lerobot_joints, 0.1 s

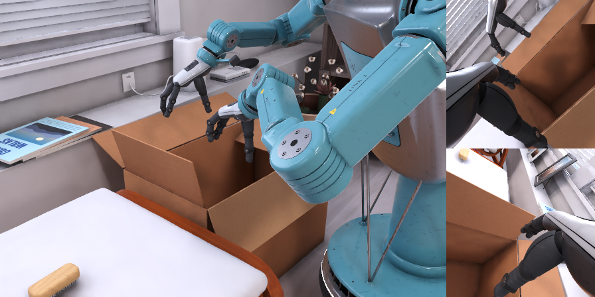R joints 27 63 -13 127 43 -61 30, 550 -310 581, 3 3 -100, 98 21 3, 96, tips 15 -12 123, 21 106 124, 4 106 125. L joints 77 16 -85 118 21 -67 44, 464 -97 562, 8 -12 -99, -56 82 -14, 96, tips 15 12 123, 21 -106 124, 4 -107 125. Torso joints 8. Camera 618 867 989, -13 -91 -40, -99 14 0
{"right_j1.pos": 27.4, "right_j2.pos": 63.2, "right_j3.pos": -13.2, "right_j4.pos": 127.3, "right_j5.pos": 42.9, "right_j6.pos": -60.9, "right_j7.pos": 30.5, "right_grip.pos": 100, "right_thumb_x.pos": 15.0, "right_thumb_y.pos": -12.0, "right_thumb_z.pos": 123.1, "right_index_x.pos": 21.2, "right_index_y.pos": 105.7, "right_index_z.pos": 124.2, "right_middle_x.pos": 4.0, "right_middle_y.pos": 106.2, "right_middle_z.pos": 125.3, "left_j1.pos": 76.5, "left_j2.pos": 16.4, "left_j3.pos": -85.4, "left_j4.pos": 118.3, "left_j5.pos": 20.7, "left_j6.pos": -66.6, "left_j7.pos": 44.3, "left_grip.pos": 100, "left_thumb_x.pos": 15.1, "left_thumb_y.pos": 12.0, "left_thumb_z.pos": 122.7, "left_index_x.pos": 21.1, "left_index_y.pos": -106.4, "left_index_z.pos": 123.7, "left_middle_x.pos": 4.2, "left_middle_y.pos": -106.8, "left_middle_z.pos": 125.2, "t1.pos": 7.9}

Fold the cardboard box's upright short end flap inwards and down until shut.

{"right_j1.pos": 38.8, "right_j2.pos": 54.1, "right_j3.pos": -21.2, "right_j4.pos": 124.6, "right_j5.pos": 38.5, "right_j6.pos": -65.8, "right_j7.pos": 28.1, "right_grip.pos": 100, "right_thumb_x.pos": 15.0, "right_thumb_y.pos": -11.9, "right_thumb_z.pos": 123.1, "right_index_x.pos": 21.2, "right_index_y.pos": 105.6, "right_index_z.pos": 124.3, "right_middle_x.pos": 4.0, "right_middle_y.pos": 106.1, "right_middle_z.pos": 125.3, "left_j1.pos": 75.7, "left_j2.pos": 25.7, "left_j3.pos": -85.0, "left_j4.pos": 128.2, "left_j5.pos": 20.7, "left_j6.pos": -67.3, "left_j7.pos": 44.4, "left_grip.pos": 100, "left_thumb_x.pos": 15.0, "left_thumb_y.pos": 12.1, "left_thumb_z.pos": 122.7, "left_index_x.pos": 21.1, "left_index_y.pos": -107.0, "left_index_z.pos": 123.6, "left_middle_x.pos": 4.2, "left_middle_y.pos": -106.7, "left_middle_z.pos": 125.3, "t1.pos": 7.0}
